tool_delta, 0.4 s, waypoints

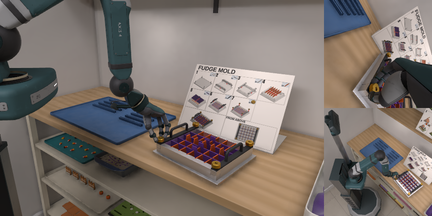R -8 394 828, 23 94 -23, 71 0 71, 19, tips 15 29 124, 24 61 126, 6 65 125. Base. Camera 1309, 0 33 95, 100 0 0

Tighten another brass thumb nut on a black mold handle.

R500500500503506507483t502529489i496484494m499485495 B500500500
